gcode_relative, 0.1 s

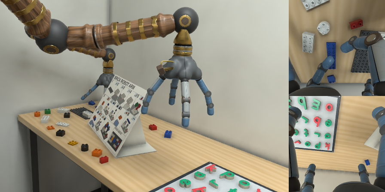R 631 26 269, 0 0 -100, 0 100 0, 195, tips 0 -110 179, 109 0 179, 0 109 179, -109 0 179. L 376 796 67, -1 0 -100, -11 -99 0, 29, tips 0 25 163, 146 0 158, 0 -24 162, -146 0 158. Base. Camera 429 -851 540, 10 96 -25, 99 -9 5

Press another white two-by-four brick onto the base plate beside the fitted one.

T2 G91 G1 X9.7 Y7.4 Z-0.3 A0.1 B0.0 C-7.7 S29.4
